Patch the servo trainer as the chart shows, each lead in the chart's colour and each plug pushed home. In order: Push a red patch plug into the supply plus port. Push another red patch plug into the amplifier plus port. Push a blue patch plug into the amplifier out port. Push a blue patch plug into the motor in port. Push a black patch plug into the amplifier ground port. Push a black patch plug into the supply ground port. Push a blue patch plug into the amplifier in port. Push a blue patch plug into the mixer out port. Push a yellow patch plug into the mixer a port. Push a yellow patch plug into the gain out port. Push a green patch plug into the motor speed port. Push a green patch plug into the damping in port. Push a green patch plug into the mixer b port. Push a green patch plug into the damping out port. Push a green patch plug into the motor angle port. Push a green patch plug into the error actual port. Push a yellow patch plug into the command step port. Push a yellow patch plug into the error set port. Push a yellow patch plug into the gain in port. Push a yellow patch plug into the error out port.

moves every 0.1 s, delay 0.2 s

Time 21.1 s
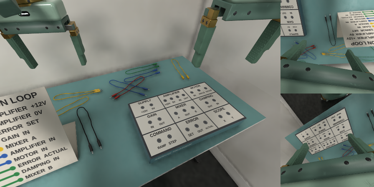C545 R542536309501600496401500487110e608504285 L449544321503600498401503488110e398496270 E493545

B521466496
B520468496
B519470496
B517473497
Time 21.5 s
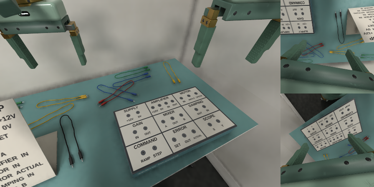C545 R542536309501600496401500487110e608504285 L449544321503600498401503488110e398496270 E493545

B514478497
B511482498
B509485498
B507489499
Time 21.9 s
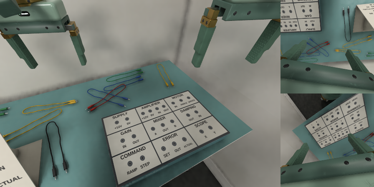C545 R542536309501600496401500487110e608504285 L449544320503600498401503488110e398496270 E493545

B504493499
hold
hold
hold
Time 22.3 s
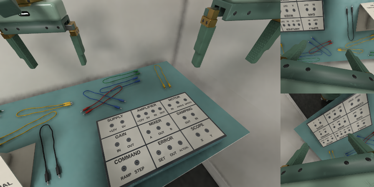C545 R542536309501600496401500487110e608504285 L449544321503600498401503488110e398496270 E493545

hold
hold
hold
R498500499500500501500
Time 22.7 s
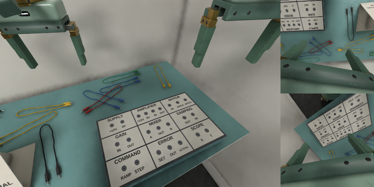C545 R542536309501600496401500487110e608504285 L449544321503600498401503488110e398496270 E493545

R496502498499501502500
R494505498497502503500
R491506497496503504500e499503503
R488507496495504505500e499503503
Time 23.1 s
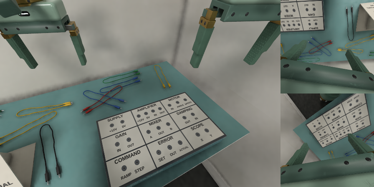C545 R540538308498600494401498488110e608505286 L449544321503600498401503488110e398496270 E493545

R485508494494506506500e499506505
R482510493493507507500e498510508
R478511491491508509500e499510507
R475511489489510510500e499511507
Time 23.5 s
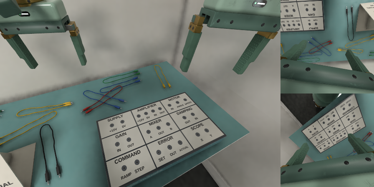C545 R533542306488598485401487498110e608507288 L449544321503600498401503488110e398496270 E493545

R473509487486512511500e499513508
R470508484483514512500e498515509
R467505482480516512500e499517509
R465502480476519512500e498520510
